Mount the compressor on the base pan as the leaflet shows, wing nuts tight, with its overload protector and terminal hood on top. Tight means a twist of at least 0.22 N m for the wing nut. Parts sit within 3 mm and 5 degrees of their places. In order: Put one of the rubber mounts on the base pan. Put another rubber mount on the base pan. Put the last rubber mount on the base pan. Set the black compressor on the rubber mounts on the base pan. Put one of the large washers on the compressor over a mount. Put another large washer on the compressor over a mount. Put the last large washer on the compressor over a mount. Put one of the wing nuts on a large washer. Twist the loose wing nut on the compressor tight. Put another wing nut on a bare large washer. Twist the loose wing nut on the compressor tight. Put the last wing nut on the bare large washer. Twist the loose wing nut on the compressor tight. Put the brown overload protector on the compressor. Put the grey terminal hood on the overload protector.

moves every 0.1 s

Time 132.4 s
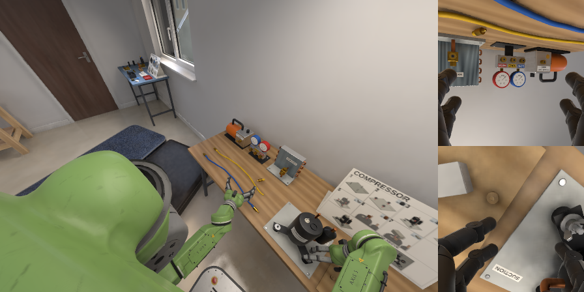C544 R613693275499600500406499533112t518476647i518604628m482564647r482476647e558638221 L526673353544531584411502546125t518571647i518429647m482429647r482571646e445640247

R497498495
R494497491t500499500
R497497489
R500499489
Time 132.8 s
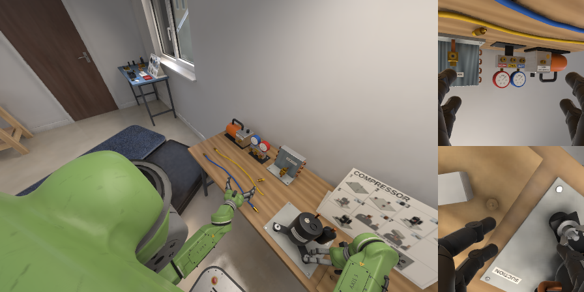C544 R612693272499600500406499534112t518476647i518604628m482566647r482476647e556638219 L526673353544531584411502546125t518571647i518429647m482429647r482571646e444640247

R500500488m500500499
R498500487
R496501486m500498500
R495501487m500498500
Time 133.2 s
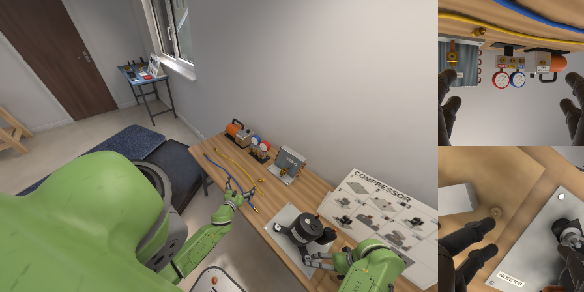C544 R612692268499600500407499536112t518475647i518604628m482566646r482476647e553638216 L526674353544531584411502546125t518571647i518429647m482429647r482571646e444640246

R494501487m500498501
R494501487
R495501488m500499501
Rm500500501
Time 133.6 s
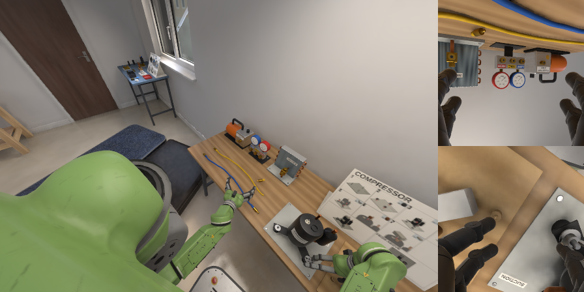C544 R611692266500600500408500539112t518475647i518604628m482565647r482476647e552638214 L526674352544531584411502546125t518571647i518429647m482429647r482571646e443640245

Rm500501500
hold
Rm500501498
R497501491m500502498
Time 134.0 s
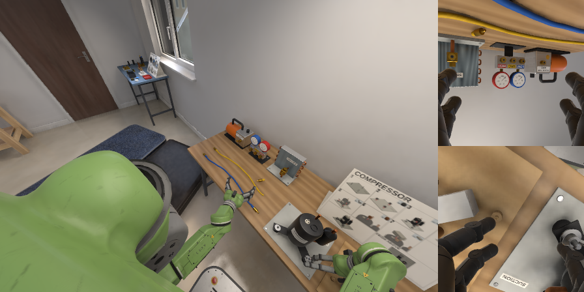C544 R611692266500600500408500540113t518475647i518604628m482566647r482476647e552638214 L526674352544531584411502546125t518571647i518429647m482429647r482571646e443640245

R501500496m500503497
R504498500m500501498
R505494502m500499499e509492508 Le502502502
R504490503m500497501
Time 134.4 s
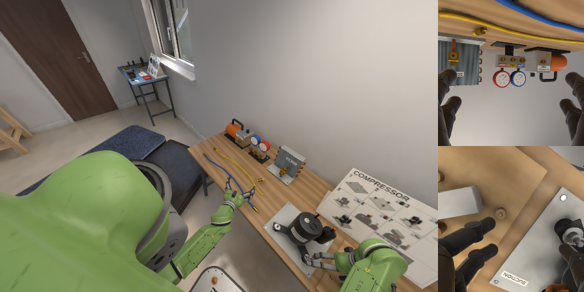C544 R614691268499600500407499536112t518475647i518604628m482567645r482476647e555637218 L526673353544531584411502546125t518571647i518429647m482429647r482571646e444640247

R502488503m500496503
R501489503m500498503
R500493502m500499501
Rm500501500
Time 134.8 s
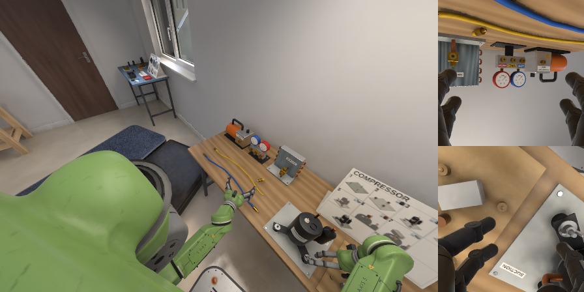C544 R614687269499600500406499534112t518475647i518604628m482565647r482476647e556635219 L526674354544531584411502546125t518571647i518429647m482429647r482571646e444640247

hold
hold
R503492498500499500500t500505500i500466519m500497500r500504500
R510486498500497500500t500506500i500461519m500491500r500505500
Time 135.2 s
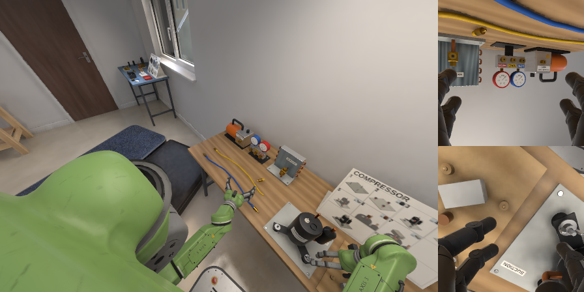C544 R615685269499600500405499532095t518478647i518589639m482564647r482477647e557635219 L526673354544531584411502546125t518571647i518429647m482429647r482571646e444640248

R524488496500493500500t500506500i500464514m500489500r500505500
R538494493500489500500t500504500i500480504m500489500r500505500
R548501493500487500500t500503500i500486501m500489500
R554507494500485500500i500488500m500489500
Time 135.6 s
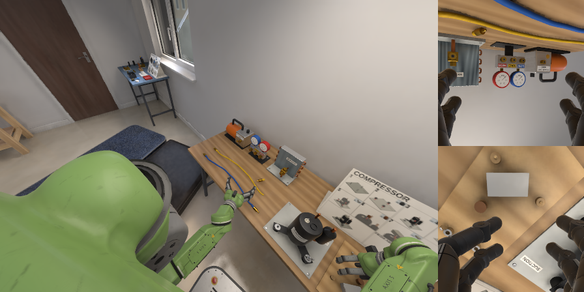C544 R633684267498600499401498516059t518483647i518558647m482550647r482483647e567631224 L526673353544531584411502546125t518571647i518429647m482429647r482571646e444640248

R556510493500485499500i500488500m500489500
R554511491500485499500i500489500m500489500
R547510490501487498500i500488500m500489500
R539509491501489498500i500488500m500488500
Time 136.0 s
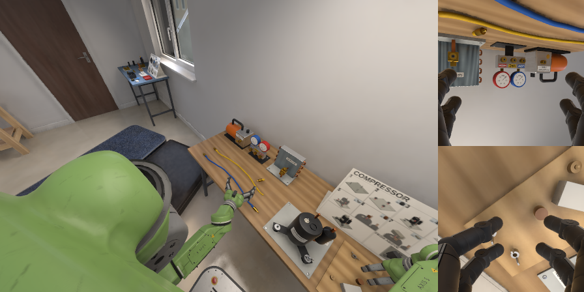C544 R652689264498600499400498497046t518484647i518546647m482539647r482483647e584626228 L526673353544531584411502546125t518571647i518429647m482429647r482571646e444640247

R527510493500492498500i500488500m500488500
R517510496500495499500i500488500m500487500
R508507499i500488500m500487500
R502502500501499499500i500488500m500489500
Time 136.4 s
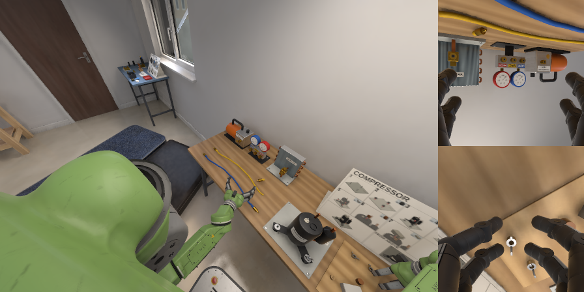C544 R661693262498600499401498489032t518484647i518532647m482524647r482483647e591622230 L526673353544531584411502546125t518571647i518429647m482429647r482571646e444640247

Ri500488500m500494500
R498499500500500499500m500498499r500501500
R498500500t500504499i500496499m500494498r500506498
R499508499500501499500t500499500i500497500m500498500r500501500
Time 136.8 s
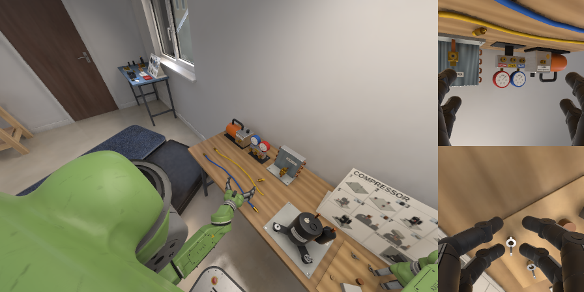C544 R661693262499600499401499489019t518485646i518520646m482516646r482486646e591623230 L526673353544531584411502546125t518571647i518429647m482429647r482571646e444640247

R500515499t500499500i500496500r500499500
R499516499
R499512499
R498506499
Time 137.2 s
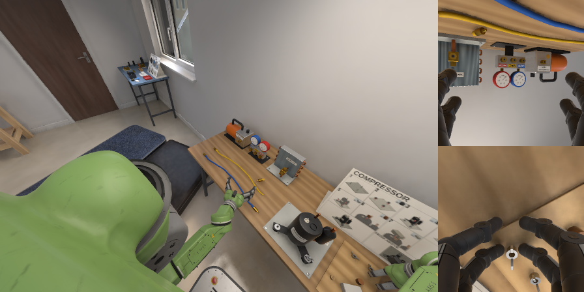C544 R661700262499600499401499489018t518483647i518517647m482516647r482484646e591624230 L526673353544531584411502546125t518571647i518429647m482429647r482571646e444640247

hold
hold
R499499500
Rt500503500i500497500m500496500r500503500
Rt500505500i500495500m500494500r500505500
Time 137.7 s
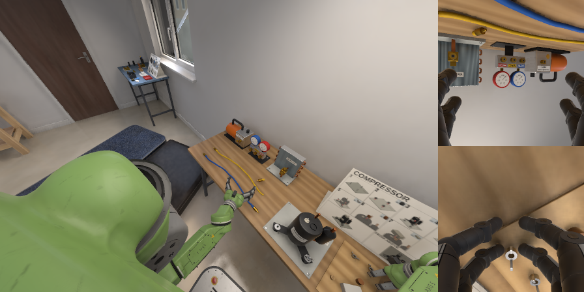C544 R661700262499600499401499489017t518484647i518516647m482516647r482484646e591624230 L526673353544531584411502546125t518571647i518429647m482429647r482571646e444640247

Ri500495500
Rt500505500i500495500m500494500r500505500
Rt500505500i500495500m500494500r500505500
Rt500505500i500495500m500494500r500505500
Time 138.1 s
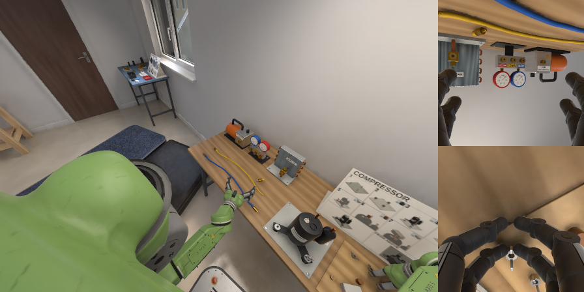C544 R661700262499600499401499489004t518490647i518511647m482509647r482490647e591624230 L526673353544531584411502546125t518571647i518429647m482429647r482571646e444640247

Rt500505500i500495500r500505500
Rt500501500i500499500m500497499r500502500
R498498499500501500500t500503498i500494497m500492496r500507497
R494492498500502500500t500507495i500488493m500485492r500514493
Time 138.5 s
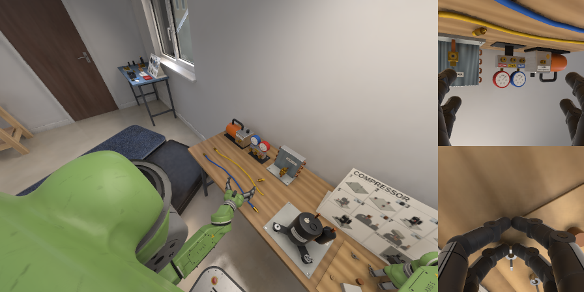C544 R661700262499600499401499490000t518493647i518507647m482507648r482491647e591624230 L526673353544531584411502546125t518571647i518429647m482429647r482571646e444640247

R488485497500504500500t500512493i500481490m500479488r500520489
R475482496500509500500
R461484495500514500500i500483491
R449486496500518500500t500511495
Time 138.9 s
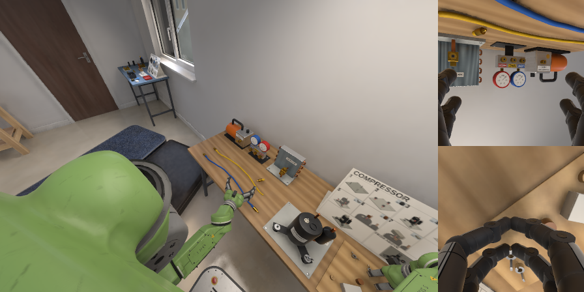C544 R651694260500600500400500503000t518495645i518505645m482506646r482492646e580629226 L526673353544531584411502546125t518571647i518429647m482429647r482571646e444640247

R444487499500520501500
R441490503499522501500
R440492505499523501500
R441493508500523501500
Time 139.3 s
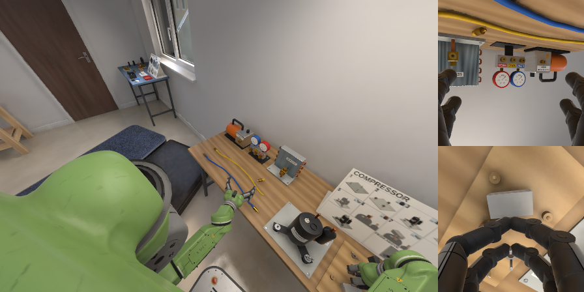C544 R630689261500600499405501530000t518495645i518505645m482506646r482492646e561635219 L526673354544531584411502546125t518571647i518429647m482429647r482571646e444640248

R444493511500523502500
R445494514500524502500
R446494516500525501500
R446495517500525501500
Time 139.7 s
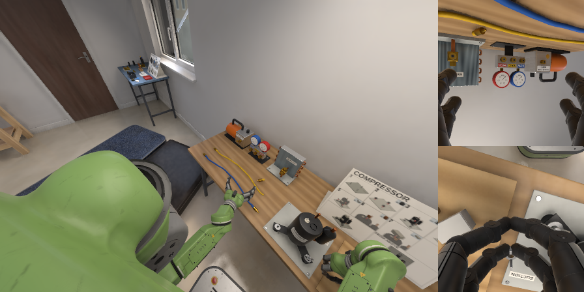C544 R606686265500600500421500561000t518495645i518505645m482506646r482492646e549637213 L526673354544531584411502546125t518571647i518429647m482429647r482571646e444640248

R447496519500525501500
R448497523500526501500
R449496528501527501500
R452496534501527502500
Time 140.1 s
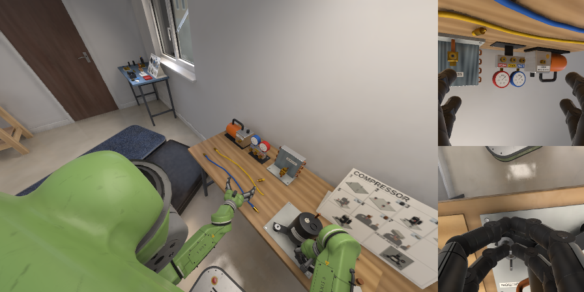C544 R581684276500600500454500589000t518495645i518505645m482506646r482492646e545639211 L526673354544531584411502546125t518571647i518429647m482429647r482571646e445640248

R456496540501526502500
R461496545500526501500
R467497548500525501500
R478500547501521501500
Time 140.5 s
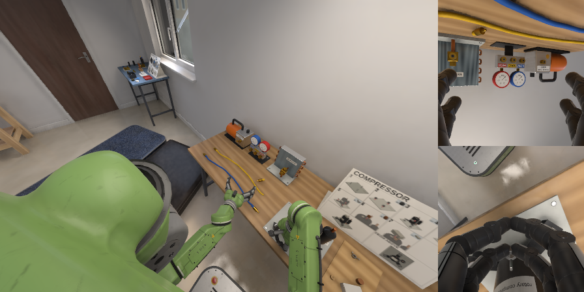C544 R565683292500600500486500599000t518495645i518505645m482506646r482492646e547640224 L526673354544531584411502546125t518571647i518429647m482429647r482571646e444640248

R489503542501516501500
R497506531501510501500
R501507521502506500500
R502505510
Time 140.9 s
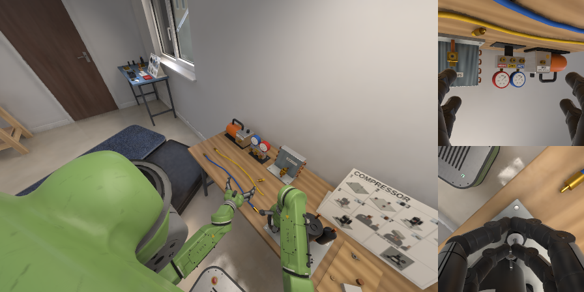C544 R561685308500600500508500600000t518495645i518505645m482506646r482492646e548639236 L526674353544531584411502546125t518571647i518429647m482429647r482571646e444640247

hold
hold
hold
hold
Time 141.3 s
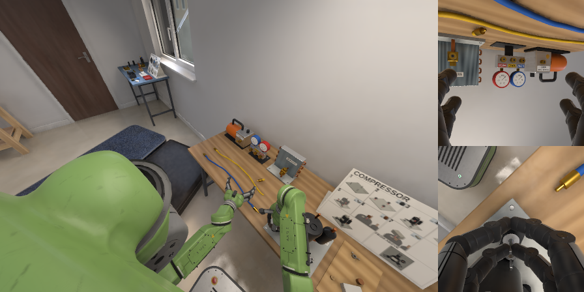C544 R561686309500600501508499600000t518495645i518505645m482506646r482492646e548639236 L526673353544531584411502546125t518571647i518429647m482429647r482571646e444640247

R499501500
R499503500
R500503500
R500503499
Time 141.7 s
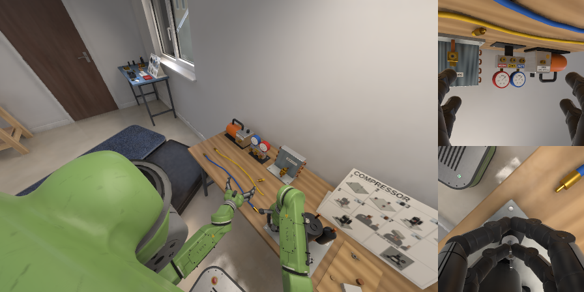C544 R561687310500600501508499600000t518495645i518505645m482506646r482492646e548639236 L526674353544531584411502546125t518571647i518429647m482429647r482571646e444640247

R500502499
R500502499
R500501498
R500500497
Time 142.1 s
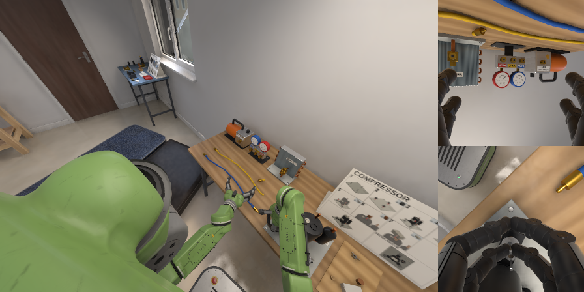C544 R561688310499600501508499600000t518495645i518505645m482506646r482492646e548639236 L526673353544531584411502546125t518571647i518429647m482429647r482571646e444640247

R501500498
R501501500
R501502499
R500501498
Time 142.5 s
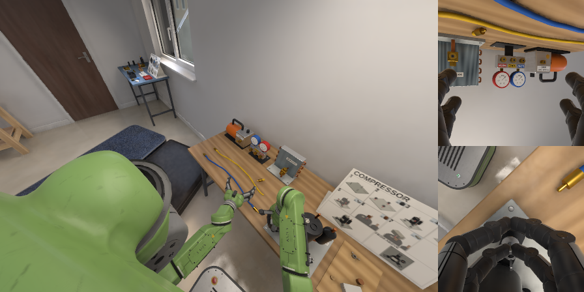C544 R561688310500600501508499600000t518495645i518505645m482506646r482492646e548640236 L526674353544531584411502546125t518571647i518429647m482429647r482571646e444640247

R500501498
R500501499
hold
hold
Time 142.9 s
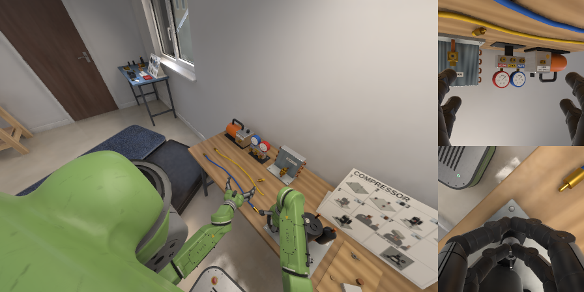C544 R562689309500600501508499600000t518495645i518505645m482506646r482492646e548640236 L526673353544531584411502546125t518571647i518429647m482429647r482571646e444640247

hold
R500504500t500517490i500475485m500471482r500528483
R500507500t500522486i500468478m500465475r500535476
Rt500523486m500464475
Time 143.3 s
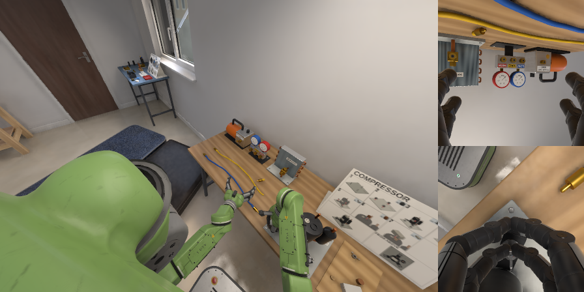C544 R562691310499600501508499600000t518495645i518505645m482505646r482493646e548640236 L526674353544531584411502546125t518571647i518429647m482429647r482571646e444640247

R500500500500500500500i500468478
Rr500535476
hold
Rt500503498i500487493m500484491r500516491
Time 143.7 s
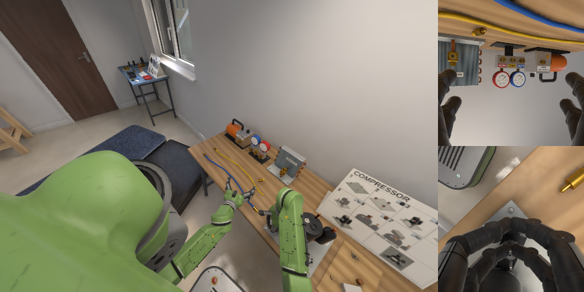C544 R562691310499600500508500600000t518496645i518505645m482505646r482493646e548640236 L526674353544531584411502546125t518571647i518429647m482429647r482571646e445640247

Rt500486501i500507500m500506499r500494499
Rt500479505r500486504
Rt500476505i500509501m500506499r500485504
Rt500476503i500510501m500508500r500485503
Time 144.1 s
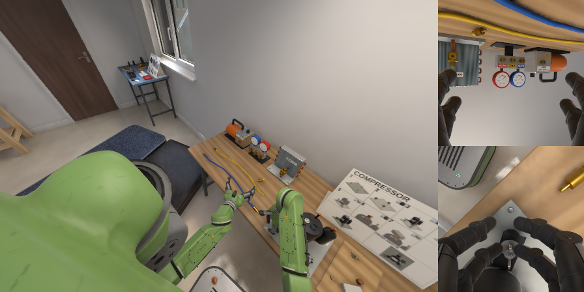C544 R562691310499600501508499600024t518472650i518512645m482511645r482479649e548640236 L526674353544531584411502546125t518571647i518429647m482429647r482571646e444640247

Rt500475501i500510502m500510502r500484503
Rt500475499i500511501m500511502r500484502
Rt500475497i500508501m500510501r500484501
Rt500475494m500506500r500484500
